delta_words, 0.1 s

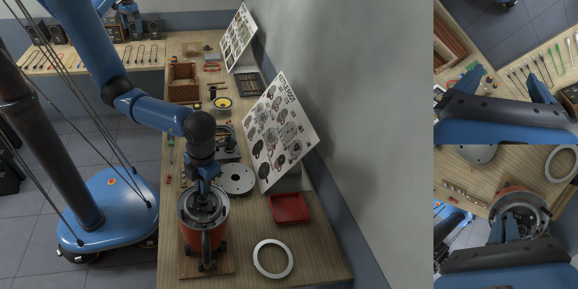R -38 623 456, 0 100 0, 69 0 -73, 9. L -440 570 1438, 0 100 0, -80 0 60, 94. Base. Camera 841, 0 70 71, 100 0 0

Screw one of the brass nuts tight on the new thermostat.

R right 1 near 3 cw 26 close 9 L right 0 B500500500
